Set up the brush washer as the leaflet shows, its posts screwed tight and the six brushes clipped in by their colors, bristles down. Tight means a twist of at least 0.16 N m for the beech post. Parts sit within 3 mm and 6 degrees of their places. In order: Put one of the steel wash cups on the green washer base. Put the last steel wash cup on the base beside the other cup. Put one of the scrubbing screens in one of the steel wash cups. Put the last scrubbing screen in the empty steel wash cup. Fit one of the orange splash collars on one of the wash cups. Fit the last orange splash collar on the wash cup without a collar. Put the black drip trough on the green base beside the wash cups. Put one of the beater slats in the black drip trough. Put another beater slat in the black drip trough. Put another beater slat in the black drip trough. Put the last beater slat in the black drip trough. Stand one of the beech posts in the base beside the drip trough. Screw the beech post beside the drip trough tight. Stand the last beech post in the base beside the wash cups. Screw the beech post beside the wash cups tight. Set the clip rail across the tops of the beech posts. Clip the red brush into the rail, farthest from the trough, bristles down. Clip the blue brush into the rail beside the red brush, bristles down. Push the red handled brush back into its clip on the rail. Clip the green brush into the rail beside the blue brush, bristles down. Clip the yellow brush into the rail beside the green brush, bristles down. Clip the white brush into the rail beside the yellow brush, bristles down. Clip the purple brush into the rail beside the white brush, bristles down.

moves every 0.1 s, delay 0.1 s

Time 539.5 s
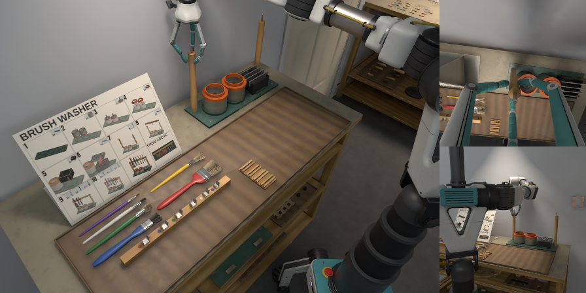C546 R476653501504600499592497540024t500484699i517509699m482510700e563597492

Rt500504500i501501500
Rt500505500
Rt500502499i496498499m503498499
Rt500505498i491495498m508495498
hold
Rt500506498i491495497m509495497
Ri491495497m509495497
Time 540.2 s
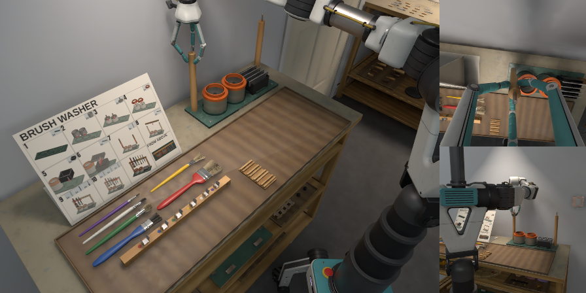C546 R476653501504600499592497540020t500488699i515508699m482509699e564597493

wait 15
R502498498500502500500
R502498498500506500500
R502498498500510500500
R502498498500513500500
R502498498500514500500
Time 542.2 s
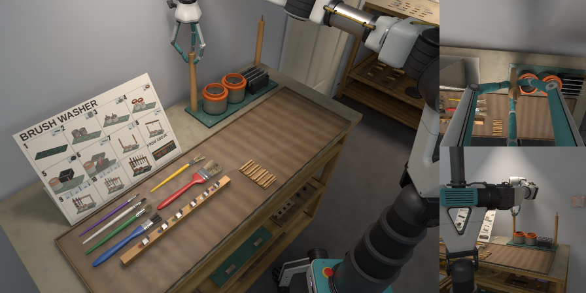C546 R476653501504600499594497534020t500488699i516507699m483510699e564597493

R502498498500515500500i490497497
R502498498500515500500
R502498498500515500500t500508497i487498496m508491497
R502498498500514500500t500509497i485498496m509490496
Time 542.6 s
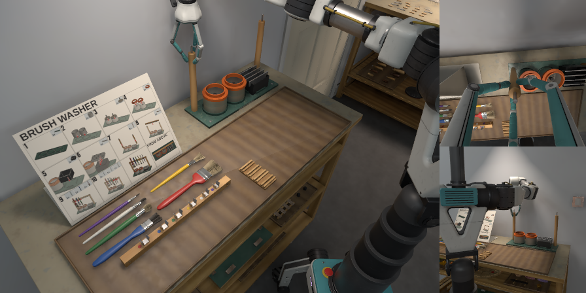C546 R476653501504600498598497518020t500488699i517506699m484511699e563597492

R502498498500514500500t500510497i483499495m510488496
R502498499500515500500t500509497i482499495m510492496
R502498499500515500500i482500495m510495497
R503498498500515500500m510496497
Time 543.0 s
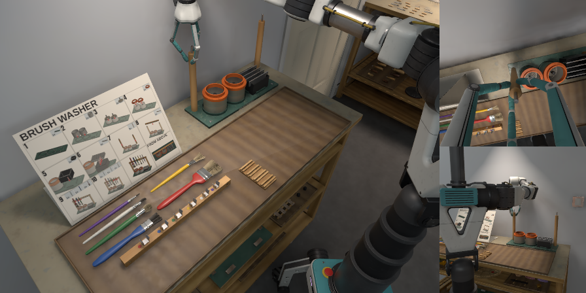C546 R475653501503600497600497503018t500489699i517505699m484507698e563597492

R502498498500515500500
R502498498500515500500i481502495m510493496
R502498499500514500500
R502498498500511500500t500507498i480504495m510491496
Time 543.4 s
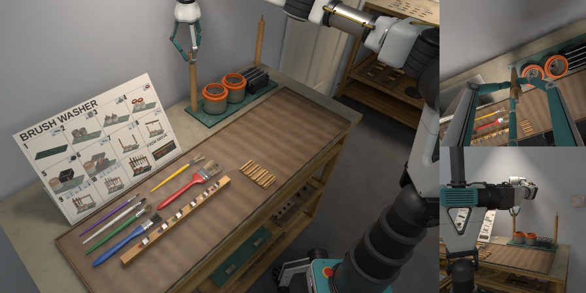C546 R474653501503600497599497487018t500490698i518504699m485509699e563597492

R503498498500508500500
R502498498500506500500t501505498m512496496
R502498498500506500500
R502498498500505500500
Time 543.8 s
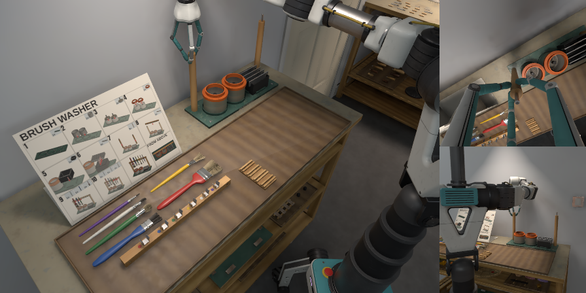C546 R474653502502600496597497477015t500491698i516504699m484505698e563597492

R502498498500505500500t501504499m513496496
R502498498500505500500t501503499
R502498498500505500500t501503499m513496496
R502498498500499500500t501503499
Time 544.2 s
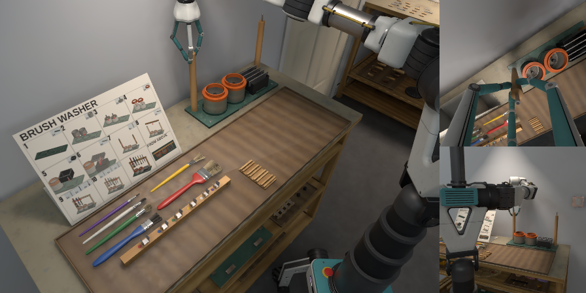C546 R474653502502600496596497472015t500492698i516504699m484507698e562597491

Rt501503499
Rt501503499
Rt501502499
Rt501502499
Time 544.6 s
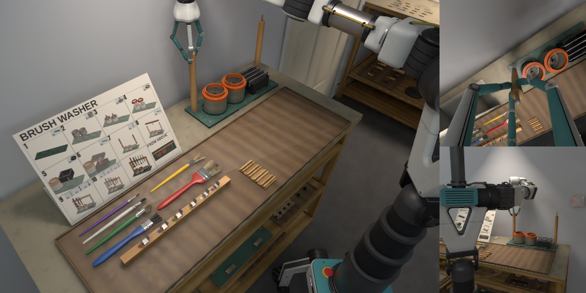C546 R474653502502600496596497473015t500492697i516504699m484507698e562597491

Rt500501500i490500498m508497498
Rt500501500i498500500m501500500
Rt500499500i501501500m499500500
Rt500499500m499501500
Rt500498500i501502500m498501500
Rt500497500i501503500m498502500
Rt500490500i504506500m495504500
Rt500490501i504508500m497504500
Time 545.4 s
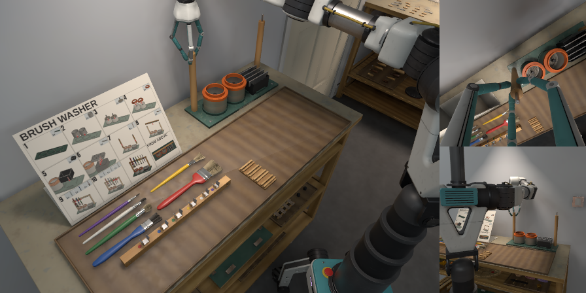C546 R474653502502600496596497474022t500488698i520506699m481508699e562597491

Rt500491501i503506500m499502500
Rt500496501i499502500
Rm501500501
hold
Rt500499500
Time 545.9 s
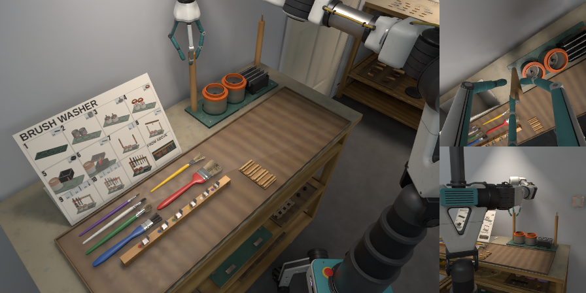C546 R474653502502600496596497474034t500477699i521512699m479511699e562597491

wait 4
R502498499500495500500
R503498500500484500500
R504498501500471500500
R504499501500463500500
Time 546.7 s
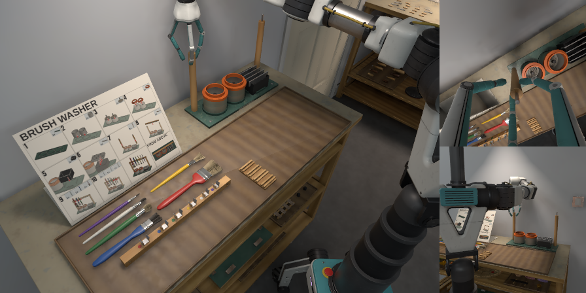C546 R474653502503600496598497478034t500477699i521512699m479511700e562597491

R504499501500459500500
R503499500500458500500
R502498500500463501500
R502498500500475501500m502500499
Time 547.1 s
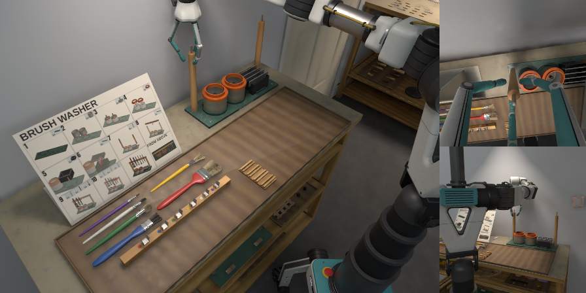C546 R476653503504600497598496521035t500477699i521512699m478511700e563597492

R502498500m503500499
Rm504500499
hold
R502498499m504500499
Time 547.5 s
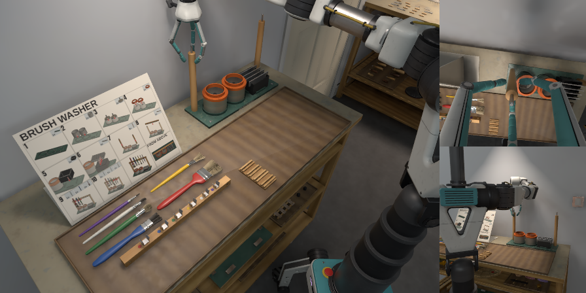C546 R476653503504600498591497541036t500477699i521512699m478512700e563597492

Rm504499499
hold
Rm504498499
hold
Rm504497499
hold
Rt500501500m502498499
Rt500504501i496498501m500499500
hold
Rt500505500i496498500m500499500
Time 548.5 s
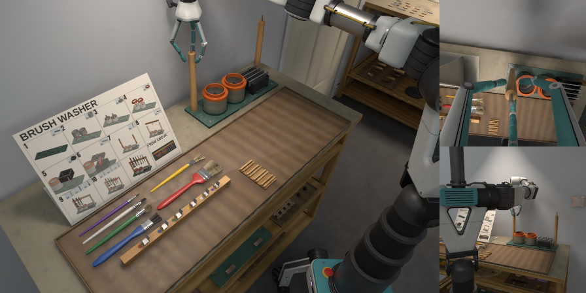C546 R476653503504600498591497541034t500478699i520511699m479513700e563597493

Rt500506500i495497500
Rt500506500i495497500
Rt500505500i495497500
Rt500501500i495497500
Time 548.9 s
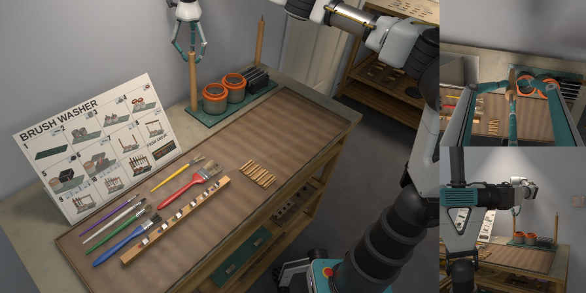C546 R476653503504600498591497541025t500485700i514508700m478513700e563597492

R502499499i495497500
Ri495497500
Rt500500499i495497499
Rt500510497i490495496m510494497
Rt500518494i481490491m520488493
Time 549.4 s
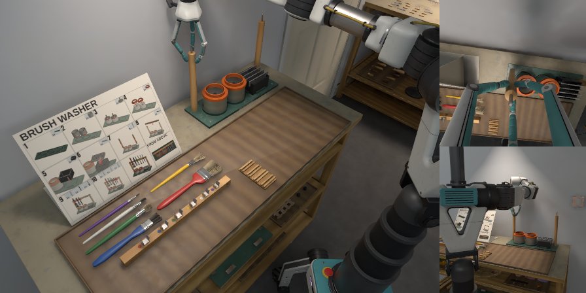C546 R476653503504600498591497541021t500484700i509505700m478513700e563597493

Rt500519493i479488489m523487491
hold
Rt500519492i477487488m525485490
Rt500521492i475486487m528483489
Rt500523490i472484485m531481487
hold
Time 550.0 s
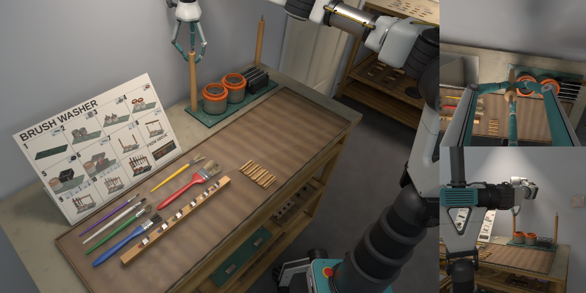C546 R476654504504600498591497541015t500489698i506503699m479513699e563597493

hold
R502497498
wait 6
R501497498
hold
hold
hold
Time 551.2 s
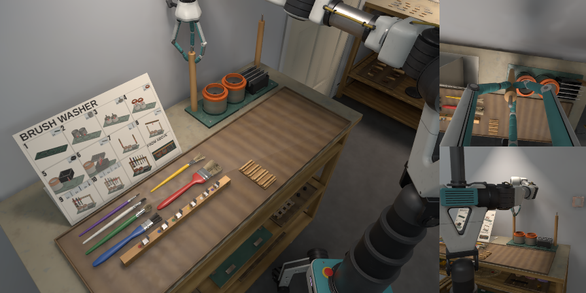C546 R476654504504600498591497541015t500489698i506503698m479513699e563597492

R502497498500501500500
R502497498500505500500
R502497498500510500500
R502497498501513500500
R502497498501514500500t500517494i479489489m524484491
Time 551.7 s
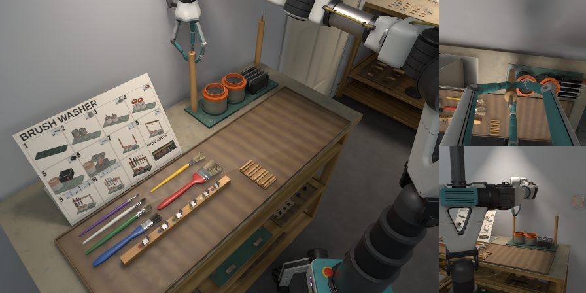C546 R476654504504600498593497537015t500489698i506503698m479514699e563597492

R502497498500514501500t500515495i481491491m521484492
R502498498500515501500
R502498498500515501500m520482492
R502498498500515500500
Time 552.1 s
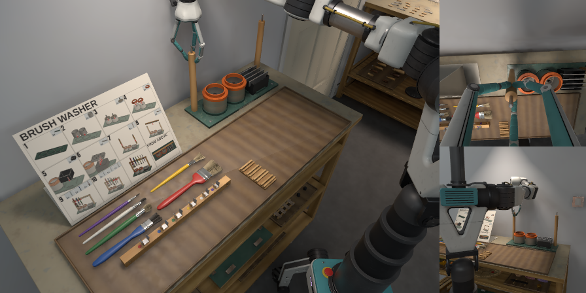C546 R476654504504600498598497522015t500489698i506502698m481516699e563597492

R502498498500515500500t500517494i477492489m521478491
R502498498500515500500t500520492i474491487m523475489
R502498498500514500500t500522491i471490486m525472487
R501497497500514500500t500520492i473492487m526471487
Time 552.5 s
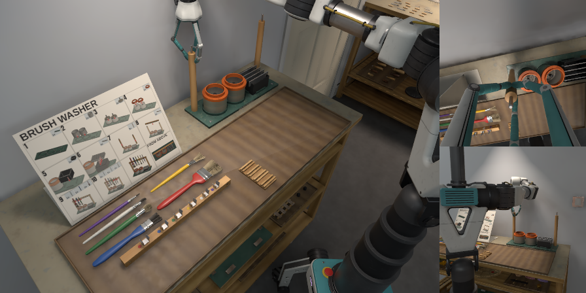C546 R476654504503600497600497505013t500491698i504500698m482517699e563597492

R502497497500514500500m525470487
R502497497500515500500i474494487m524469487
R502498498500497500500
Ri473496488m522467487
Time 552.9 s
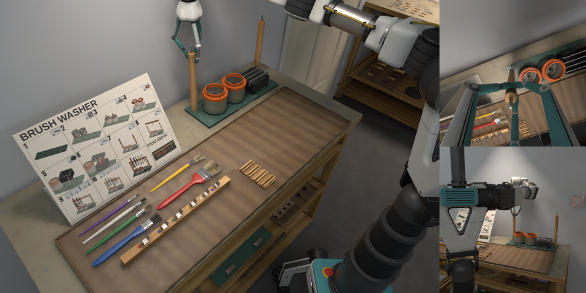C546 R476654504503600496599496490011t500492697i504499697m483517699e563597492

Rm521466487
R501498497
Ri473497488m522466486
R502498498t500512495i485497493m514479493
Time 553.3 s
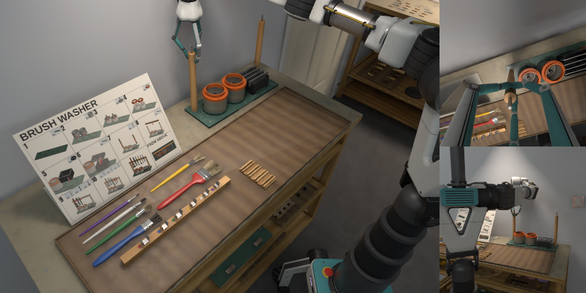C546 R476654504504600496600496496011t500491697i503499697m482516699e563597492

Rt500502499i497500499m503496499
Rt500499500i501500500m500501500
Rt500499500i501501500m499501500
R502499498500501500500t500499500i501501500m498500500
Rt500498500i501502500m498500500
Rt500491500i509507500m493501500
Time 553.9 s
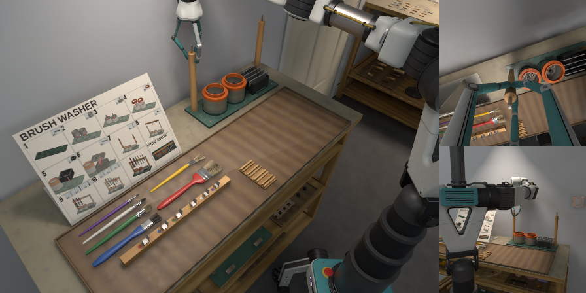C546 R476654504504600496600496496017t500489698i506500698m480518699e563597493

Rt500488501i516513501m492500500
Rm495499500
Rt500496501i507505501m499497500
Ri501501501m502497500
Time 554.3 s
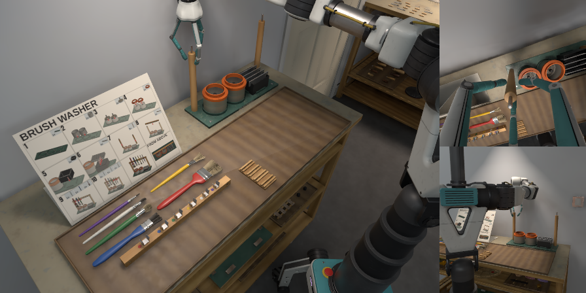C546 R476654504504600496600496496040t500477699i521512699m472518699e563597492

Rt500500501m504497500
Rm504497500
Rm504497500
Rm503498500
